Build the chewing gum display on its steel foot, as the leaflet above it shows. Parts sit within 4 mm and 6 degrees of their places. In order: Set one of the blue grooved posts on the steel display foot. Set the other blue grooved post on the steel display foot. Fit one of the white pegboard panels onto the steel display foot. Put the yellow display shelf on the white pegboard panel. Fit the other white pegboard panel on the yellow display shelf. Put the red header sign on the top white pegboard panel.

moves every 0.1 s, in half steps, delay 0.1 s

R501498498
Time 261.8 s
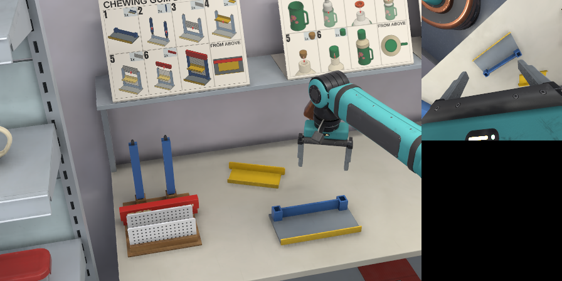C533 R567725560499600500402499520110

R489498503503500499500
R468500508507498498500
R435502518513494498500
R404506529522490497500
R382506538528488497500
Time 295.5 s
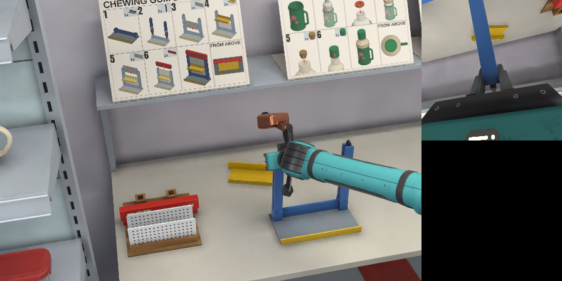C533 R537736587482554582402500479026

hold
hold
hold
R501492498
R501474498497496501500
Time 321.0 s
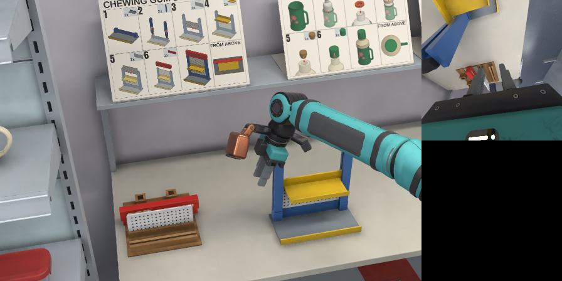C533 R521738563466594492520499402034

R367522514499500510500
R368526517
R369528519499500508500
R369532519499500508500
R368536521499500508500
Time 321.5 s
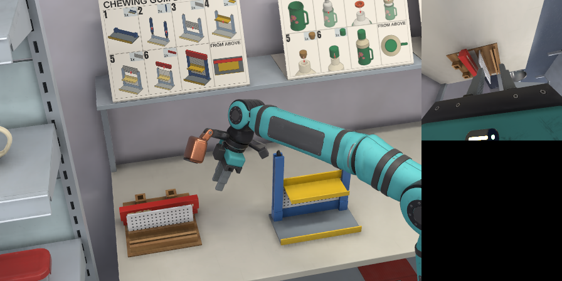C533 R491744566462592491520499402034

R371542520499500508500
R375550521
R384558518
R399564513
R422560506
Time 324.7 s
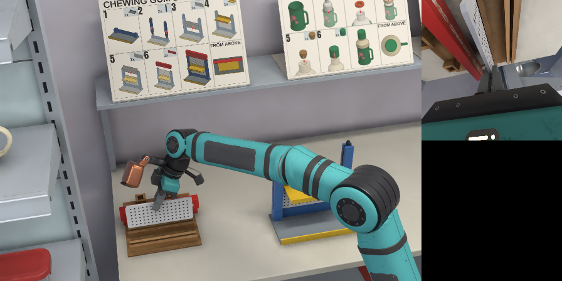C533 R447765570457590491520499402005

hold
hold
hold
R518482497
R537466496
R567442495
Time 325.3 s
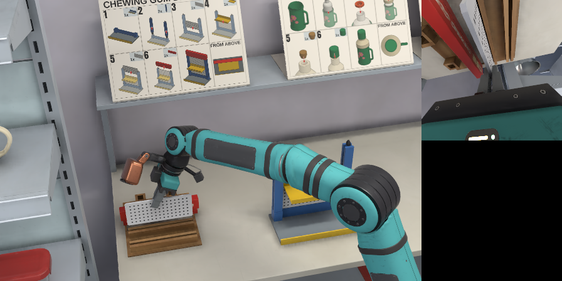C533 R447764570457590490520499402005

R588426496
R602416496
R608414494
R609414490501500498500
R612418487
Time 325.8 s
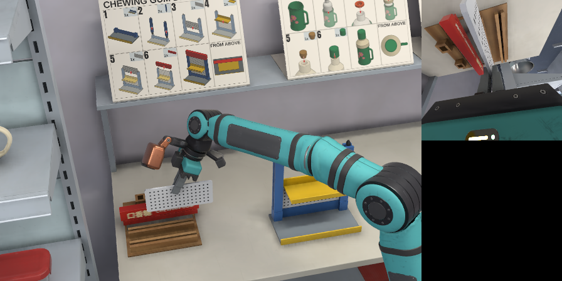C533 R465749570457590491520499402005

R614422486
R617424484
R618426482
R620430483
R620432487
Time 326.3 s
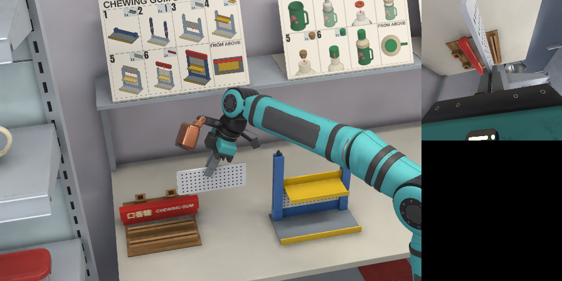C533 R490733567457590491520500402005

R621436492
R622440501
R623442510
R626442521
R625442531
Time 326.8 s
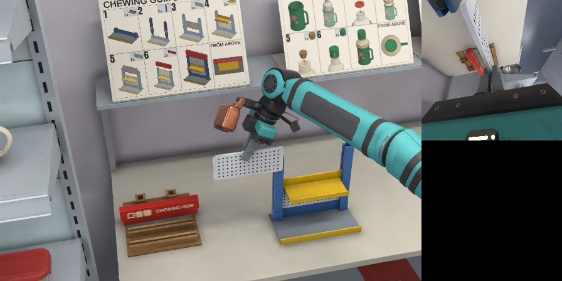C533 R516719566457590491520500402005

R622442539
R617446548
R615450553
R614454557
R606464555
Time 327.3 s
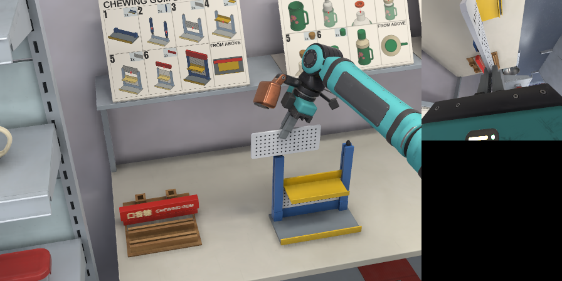C533 R542708575457590491520500402005

R594476548
R570494536
R547510524
R525520513
R513522504
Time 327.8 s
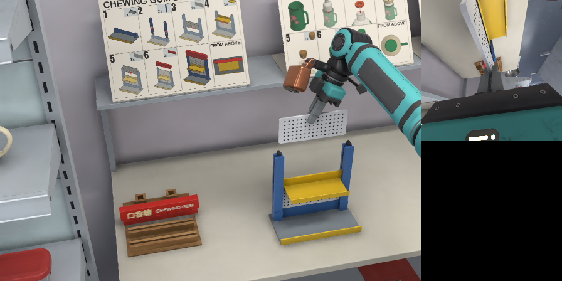C533 R560704584457590491520499402005

R506518500
R503510497
hold
hold
hold
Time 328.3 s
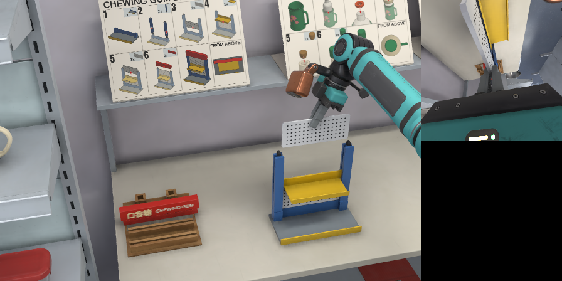C533 R562708585458590491520499402005

R501506498
R499516496
R499524496
R499528496502500501500
R501530496
R501534496
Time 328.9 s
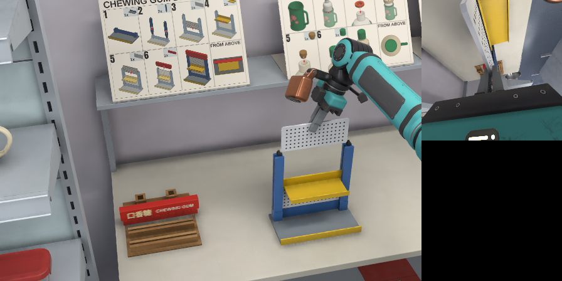C533 R561712585457590491520500402005

R503542497
R503552497
R503566499
R503574499
R501570498
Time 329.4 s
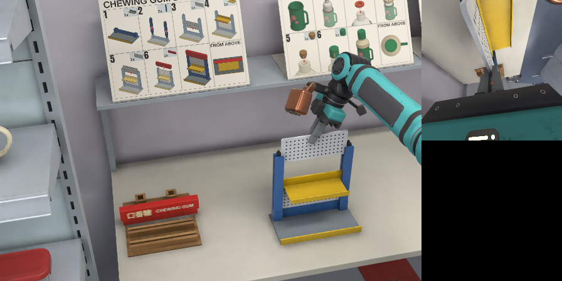C533 R561723585457590491520500402005

R501560498
R501542496
R501528498
R503514499
R503508499
